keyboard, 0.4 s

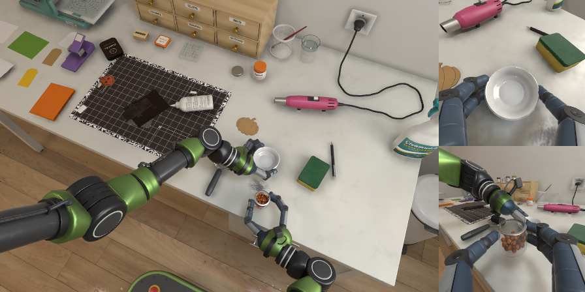R 99 881 262, -23 10 97, 97 -7 24, 41, tips 0 -29 145, 12 29 146, -12 30 146. L 124 930 415, 68 66 34, 45 0 -89, 72, tips 0 46 145, 12 -45 146, -12 -41 146. Camera 954, -2 90 45, 100 2 0

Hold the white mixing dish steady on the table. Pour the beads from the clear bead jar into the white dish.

R> d17 r29 w38 i5 q7 l13 x15 L> x14
